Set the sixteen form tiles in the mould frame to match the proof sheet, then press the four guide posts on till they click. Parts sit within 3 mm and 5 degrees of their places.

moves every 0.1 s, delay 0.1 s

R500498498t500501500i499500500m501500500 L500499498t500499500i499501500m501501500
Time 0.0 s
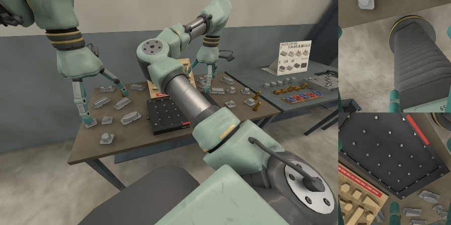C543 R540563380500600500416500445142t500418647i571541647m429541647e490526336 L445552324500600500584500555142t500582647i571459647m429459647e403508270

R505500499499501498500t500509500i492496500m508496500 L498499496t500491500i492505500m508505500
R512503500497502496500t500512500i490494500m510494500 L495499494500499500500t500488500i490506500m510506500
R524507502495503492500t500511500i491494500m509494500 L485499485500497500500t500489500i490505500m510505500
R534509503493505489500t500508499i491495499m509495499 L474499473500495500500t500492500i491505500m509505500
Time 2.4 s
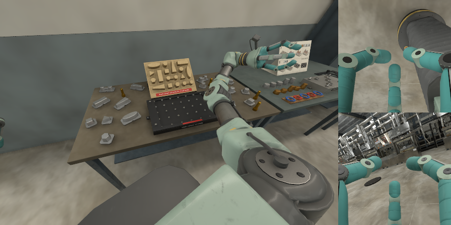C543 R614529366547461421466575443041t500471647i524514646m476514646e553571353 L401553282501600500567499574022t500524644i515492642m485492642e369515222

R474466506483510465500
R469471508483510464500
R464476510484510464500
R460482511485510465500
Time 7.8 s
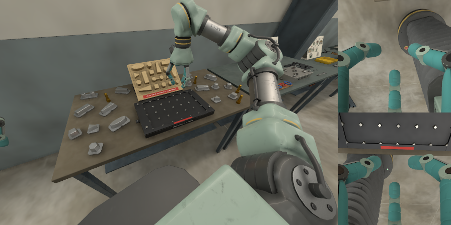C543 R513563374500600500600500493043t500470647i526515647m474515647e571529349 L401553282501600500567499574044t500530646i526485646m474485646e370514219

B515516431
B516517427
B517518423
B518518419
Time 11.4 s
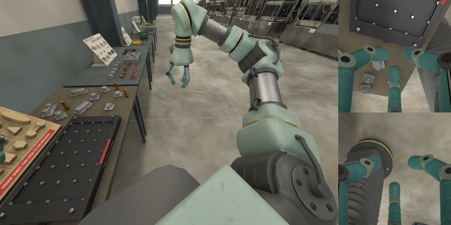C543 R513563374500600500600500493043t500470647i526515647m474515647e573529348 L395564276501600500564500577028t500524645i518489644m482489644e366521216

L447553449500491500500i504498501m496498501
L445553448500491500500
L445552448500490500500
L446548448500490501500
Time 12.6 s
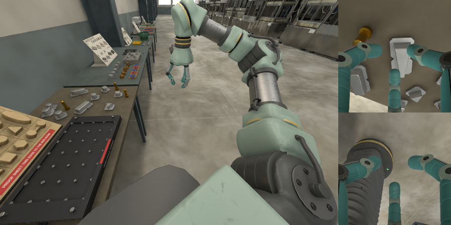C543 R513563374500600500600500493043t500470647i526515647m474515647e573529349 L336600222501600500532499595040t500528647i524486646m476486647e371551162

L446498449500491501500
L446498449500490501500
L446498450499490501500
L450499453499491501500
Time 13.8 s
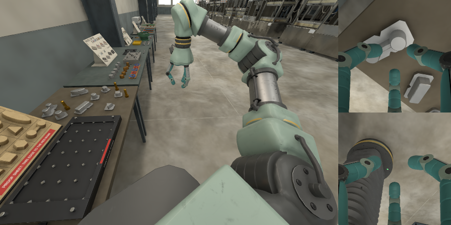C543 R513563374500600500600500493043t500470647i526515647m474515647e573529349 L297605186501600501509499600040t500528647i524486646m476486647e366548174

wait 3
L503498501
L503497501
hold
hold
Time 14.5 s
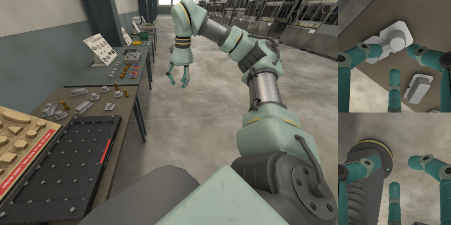C543 R513563374500600500600500493043t500470647i526515647m474515647e573529349 L297605186500600500509499600040t500528647i524486646m476486647e366548173

hold
L503501502
L504506503
L504514503
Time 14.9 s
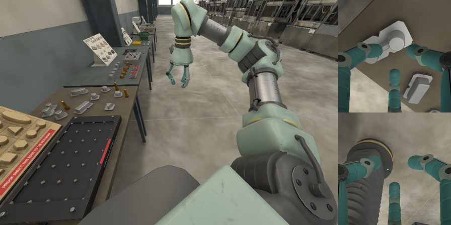C543 R513563374500600500600500493043t500470647i526515647m474515647e573529349 L297605187500600501509499600040t500528647i524486646m476486647e366548173

L503520502
L502525501
L502525500
L502520500
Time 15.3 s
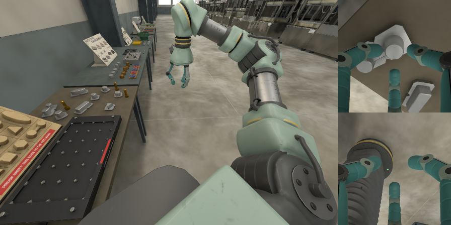C543 R513563374500600500600500493043t500470647i526515647m474515647e573529349 L298613187500600500509500600040t500528647i524486646m476486647e367550172

L502512500
hold
L501500500
hold
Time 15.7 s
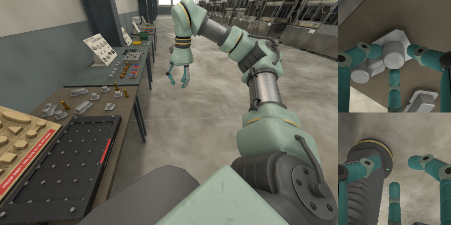C543 R513563374500600500600500493043t500470647i526515647m474515647e573529349 L298618188500600500509500600040t500528647i524486646m476486647e367552173

hold
hold
Lt500492500i493504500m507504500
L502499499t500488500i490506500m510506500
Lt500488500i490506500m510506500
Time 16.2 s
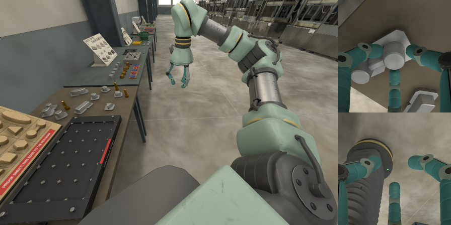C543 R513563374500600500600500493043t500470647i526515647m474515647e573529349 L298618188500600500509499600033t500524647i522488647m478487647e367552173

Lt500496498i494503497m506503497
L501500499t500486492i481511488m519511488
L501500499t500476484i469518476m530518476
L501496500t500472482i466519473m534520473
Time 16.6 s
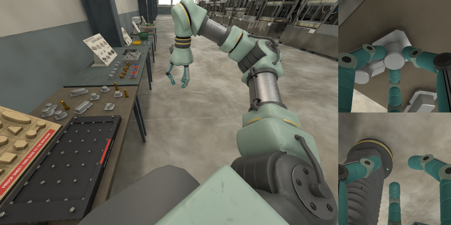C543 R513563374500600500600500493043t500470647i526515647m474515647e573529349 L298618187500600501509499600026t500521646i518490646m481490646e366552173

L502491500m534519474
L503479501
L506467505t500474484
L514454516500499500500t500475485
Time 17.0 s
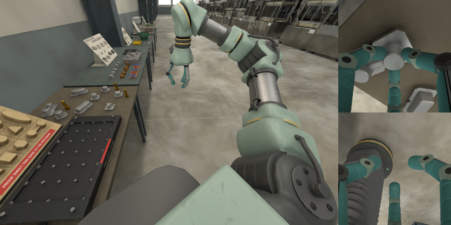C543 R513563374501600500600500493043t500470647i526515647m474515647e574529349 L298615188500600501509499600025t500519645i518489646m482489646e367552172

L523448529
L533451543499498500500
L541460553
L546474559499498500500
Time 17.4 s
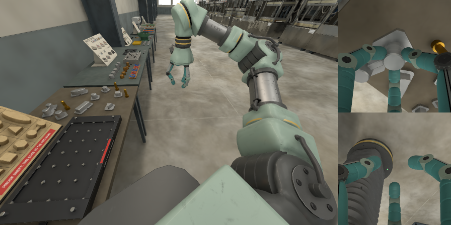C543 R513563374500600500600500493043t500470647i526515647m474515647e574530349 L306599199500600501507499600025t500519645i518490646m482489646e369549168

L547485561500498500500
L548493561
L548497561500498499500
L548498562
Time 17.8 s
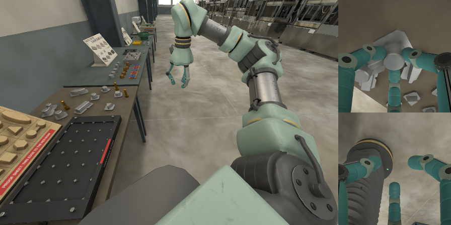C543 R513563374500600500600500493043t500470647i526515647m474515647e573529349 L322594220499600500505500600025t500519645i518490646m482489646e369548167

L548498562500498499500e489493529
L548497562e488491534
L548497561501498500500e488490538
L548497560
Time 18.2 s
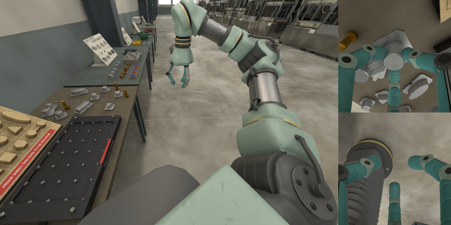C543 R513563374500600500600500493043t500470647i526515647m474515647e573529348 L337594240500600500503500600025t500519645i518490646m482489646e366546176

L548498560500498499500
L547498560500498499500
L547497561
L547497560501498500500
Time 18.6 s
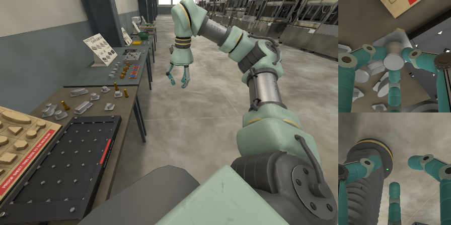C543 R513563374500600500600500493043t500470647i526515647m474515647e573530348 L356594264500600500501500600025t500519645i518490646m482489646e362544192

L547497560
L547497560500498500500
L547497560
L546497560500498500500
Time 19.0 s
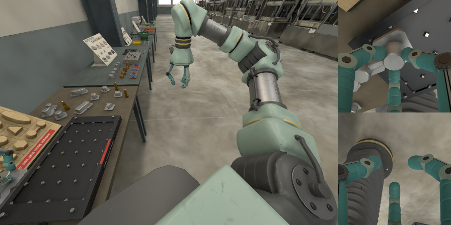C543 R513563374500600500600500493043t500470647i526515647m474515647e573530348 L373594286500600500499500600025t500519645i518490646m482489646e361543214

L546499559t500475486i466518474m534520473
L546502559501498500500
L545507558
L541515552500498500500
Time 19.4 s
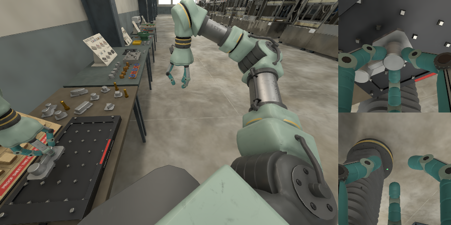C543 R513563374500600500600500493043t500470647i526515647m474515647e573530348 L387594305500600500497500600025t500519645i518489646m482489646e366543238

L534523543
L523526528
L512525515
L504517504
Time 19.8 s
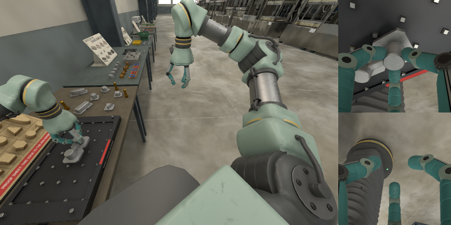C544 R513563373500600500600500493043t500470647i526515647m474515647e573529347 L400603323500600500495500600025t500519645i518489646m482489646e375547256

L501509500
L500502498
hold
hold
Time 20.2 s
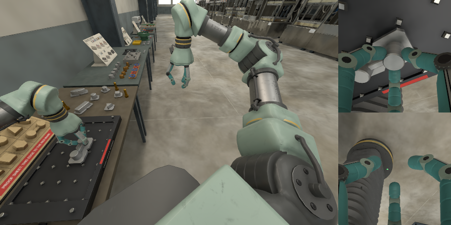C543 R513563373500600500600500493043t500470647i526515647m474515647e573530348 L401608324500600500495500600025t500519645i518489646m482489646e376551257

hold
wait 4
L499498497
hold
L499498497
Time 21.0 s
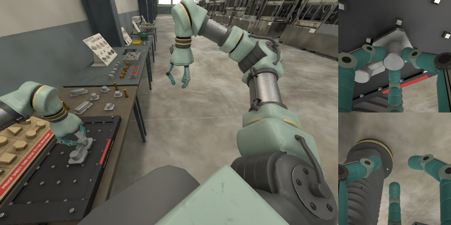C543 R513563373500600500600500493043t500470647i526515647m474515647e573530348 L401608324500600500495500600025t500519645i518489646m482489646e376551257

hold
hold
L500497498499500499500
L500497498498500499500
L499497498
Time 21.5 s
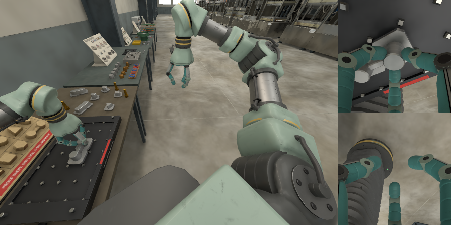C543 R513563373500600500600500493043t500470647i526515647m474515647e573530348 L401608323500600500495500600025t500519645i518489646m482489646e376551257

L499497498498500500500
hold
hold
L500501499
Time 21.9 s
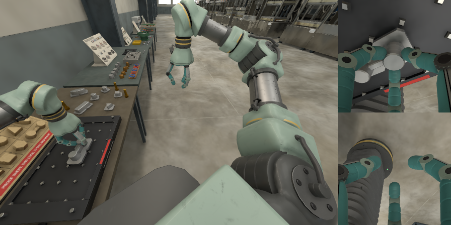C543 R513563373500600500600500493043t500470647i526515647m474515647e573530348 L400607323501600498495502600025t500519645i518489646m482489646e376550257

L500505499
L500507499499500500500t500476487i465518473m535519472
L500507499498500500500
L500505499498500500500
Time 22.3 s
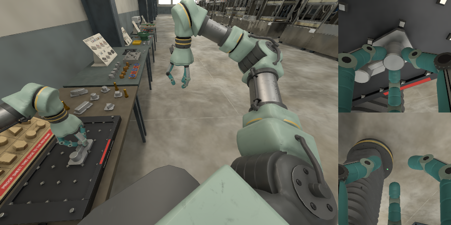C543 R513563373500600500600500493043t500470647i526515647m474515647e573530348 L400610323501600497495503600025t500519645i518489646m482489646e376552258

L500504499498500499500
hold
hold
hold
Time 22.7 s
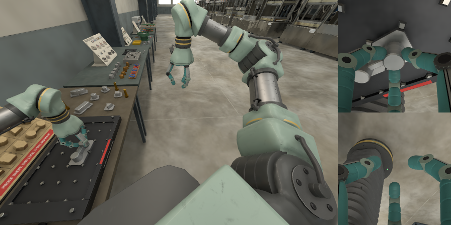C543 R513563373500600500600500493043t500470647i526515647m474515647e573530348 L400611323501600496495505600025t500519645i518489646m482489646e377552259

Lt500481491i472514482m528515481
Lt500494497i490505495m511506495
L500495498t500501500i501500500m499500500
L500491497t500502500i502499500m499499500
L498481492500498500500t500503500i502499500m498499500
L494473484500496501500t500503500i503498500m497498500
L487474468501492501500t500505500i504498500m496498500
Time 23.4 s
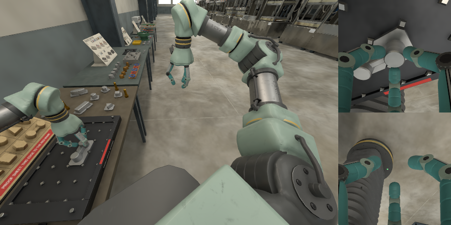C544 R513563373500600500600500493043t500470647i526515647m474515647e573530348 L400609323501600495495505600030t500522646i520488646m480488646e377551258

L480481453501488501500
L472490441500485500500t500503501i502499500m498499500
L467495436500483500500t500502501
L463498434500482500500
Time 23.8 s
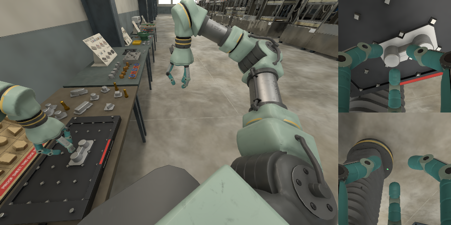C543 R513563373500600500600500493043t500470647i526515647m474515647e573530348 L394602309501600497482503598039t500527646i524487646m476486646e369547244

L461500435500482501500
L457500438500482501500
L455499441500482500500
L451499444500482500500
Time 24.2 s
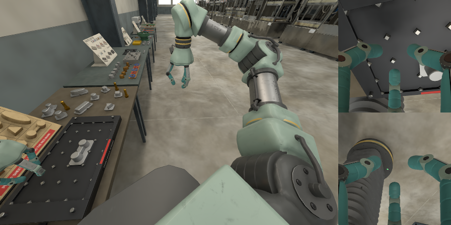C543 R513563374500600500600500493043t500470647i526515647m474515647e573530348 L380602286501600497460503592040t500528647i524486646m476486646e361548220

L448499446500482500500
L445499449500482501500
L442499452500482501500
L440499456500482501500
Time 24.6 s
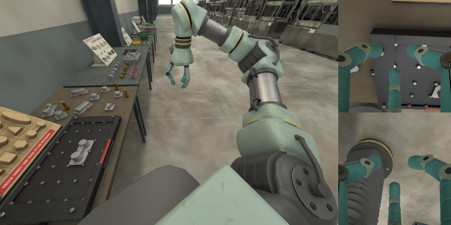C543 R513563374500600500600500493043t500470647i526515647m474515647e573530348 L361602267501600498440502580040t500528647i524486646m476486646e361549197

L438499460500482501500
L436499463500482501500
L434499466500482501500
L432500470500482501500
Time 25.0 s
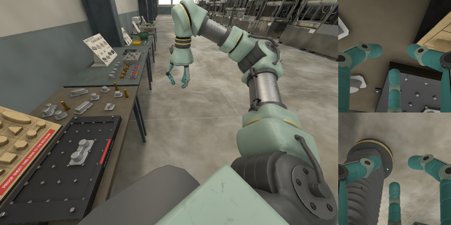C543 R513563374500600500600500493043t500470647i526515647m474515647e573530348 L338602252501600499424502565040t500528647i524486646m476486646e362549187

L433503474500482502500
L438510479500484502500
L446517483500486502500
L463522490501491501500
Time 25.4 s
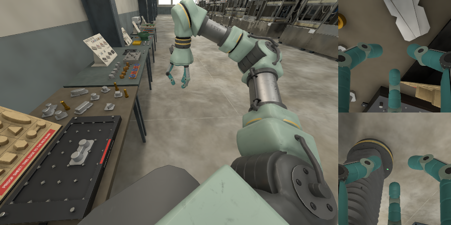C543 R513563374500600500600500493043t500470647i526515647m474515647e573530348 L314603242501600499411501546040t500528647i524486646m476486646e362549191

L479522495501494501500
L492517499
L498510499
hold
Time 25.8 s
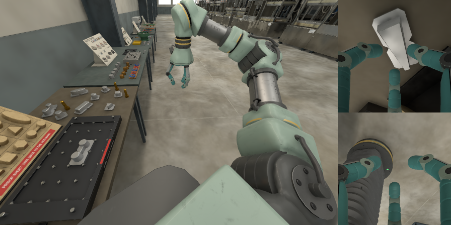C543 R513563374500600500600500493043t500470647i526515647m474515647e574530348 L303612239501600500407501537040t500528647i524486646m476486646e361552198

hold
hold
hold
hold
L502498501
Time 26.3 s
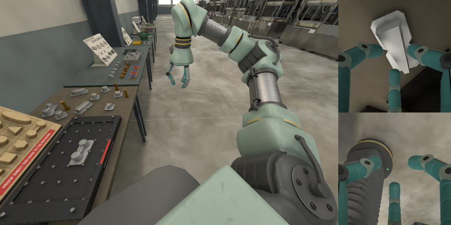C543 R513563374500600500600500493043t500470647i526515647m474515647e574530348 L303613239500600500407500537040t500528647i524486646m476486646e361553198

L503498502
hold
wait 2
L502501499t500503500i503498500m497498500
L503505498t500504500i504498500m496498500
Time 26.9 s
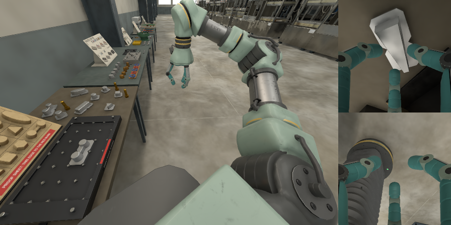C543 R513563374500600500600500493043t500470647i526515647m474515647e573530348 L303613240500600500407500537040t500528647i524486646m476486646e361553198

L503512498
L502517498
L502516499500501500500
L501511499
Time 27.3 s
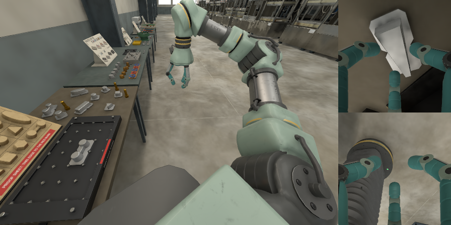C543 R513563374500600500600500493043t500470647i526515647m474515647e573530348 L304617239501600500407500537048t500532647i528484646m472484646e361555197

hold
hold
L502499500
hold
hold
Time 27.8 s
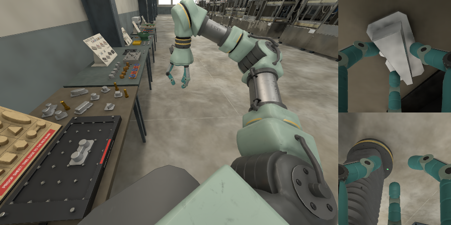C543 R513563374500600500600500493043t500470647i526515647m474515647e573530348 L304620239501600500408500538048t500532647i528484646m472484646e361556197

L501499499t500496500i497501500m503502500
L502500499t500488500i490505500m510506500
Lt500488500
Li490506500m510506500
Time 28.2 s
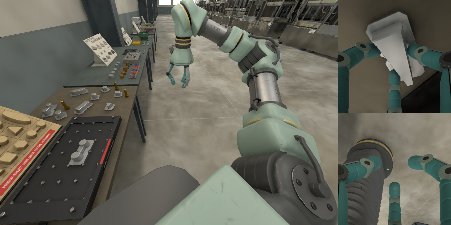C543 R513563374500600500600500493043t500470647i526515647m474515647e573530348 L304620239500600500408500538038t500527647i523486647m476486647e361556197

Lt500493497i495505497m506504497
Lt500481490i483513489m518513488
L501499499t500470482i472520478m529520477
Lt500467481i472521478m527521478
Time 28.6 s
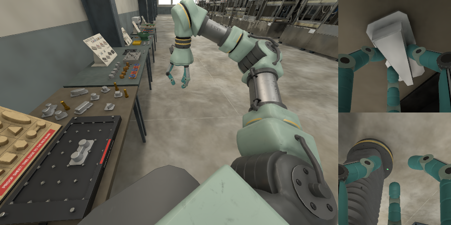C543 R513563374500600500600500493043t500470647i526515647m474515647e573530348 L304621239500600500408500538026t500525647i514487644m486488644e361556197

L502495499t500466480i481522483m519522483
L504490499500501501500t500467481i489522488m512523487
L513479498500506500500i490523488
L525467497500514500500m511524487
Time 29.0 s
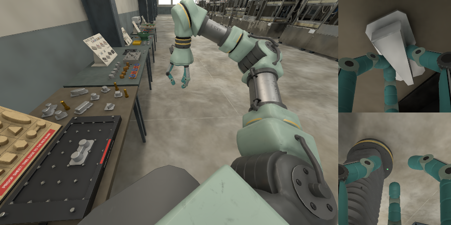C543 R513563374500600500600500493043t500470647i526515647m474515647e574530348 L305619239500600500408500539019t500525646i506488641m494488641e361556197

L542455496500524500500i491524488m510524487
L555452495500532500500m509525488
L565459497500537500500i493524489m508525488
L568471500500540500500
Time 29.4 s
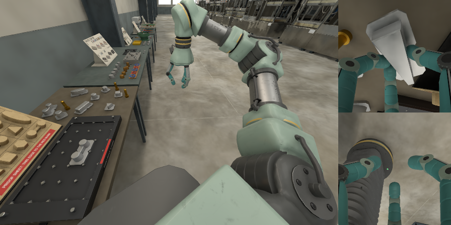C543 R513563374500600500600500493043t500470647i526515647m474515647e574530348 L319605238500600500424500565018t500525647i506488641m494489641e363551184

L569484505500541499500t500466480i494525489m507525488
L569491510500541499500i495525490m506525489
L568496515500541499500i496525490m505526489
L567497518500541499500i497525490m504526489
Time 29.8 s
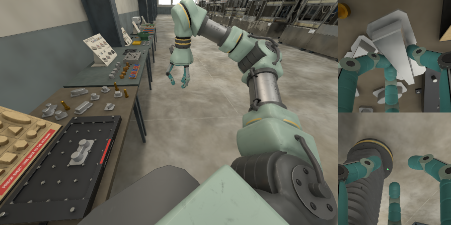C543 R513563374500600500600500493043t500470647i526515647m474515647e573530349 L343600240499600500465500594018t500526647i506489641m494489642e366549174

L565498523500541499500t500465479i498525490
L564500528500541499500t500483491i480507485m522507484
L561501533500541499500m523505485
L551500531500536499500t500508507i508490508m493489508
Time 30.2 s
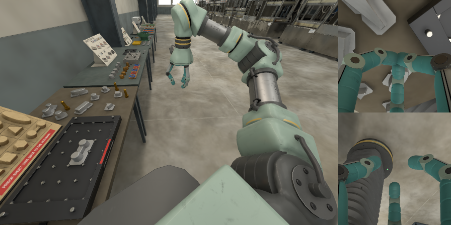C543 R513563374500600500600500493043t500470647i526515647m474515647e573530349 L364599247499600500509500600000t500510640i506501638m493502639e365549177

L531499519500522499500t500505503i501498504m500497503
L513498507t500507504i509493507m492493506
hold
Li506496503
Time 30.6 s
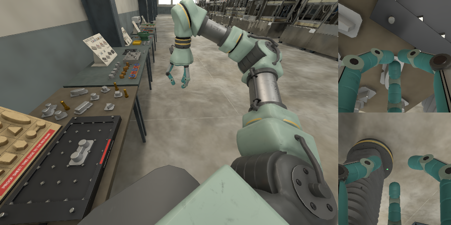C543 R513563374500600500600500493043t500470647i526515647m474515647e573530348 L377600255500600500540500592009t500514645i510494645m490494644e362548186

Lt500502501
hold
Lt500506500i505497500m495497500
L497499498500498500500t500514500i512493500m488493500
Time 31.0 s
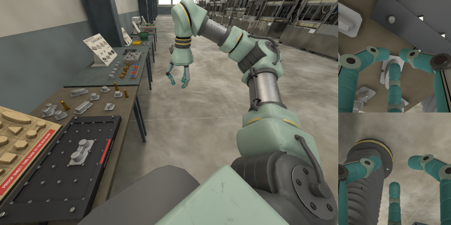C543 R513563374500600500600500493043t500470647i526515647m474515647e573530348 L377600255500600500540500592017t500517646i514491646m486492646e362548186

L490499495500494500500t500515500i513493500m487492500
L475499489500486500500
L460499484500478500500
L445502478500469500500
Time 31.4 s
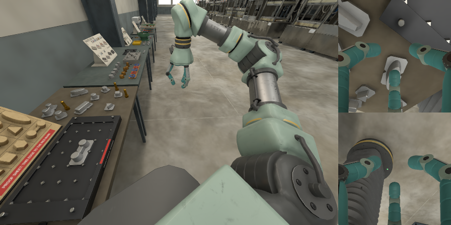C543 R513563374500600500600500493043t500470647i526515647m474515647e573530348 L373600254500600500533500594045t500531646i526485646m474485646e363549184

L437508476500465501500
L440516476500467501500
L449523480500472501500
L466526486500481501500
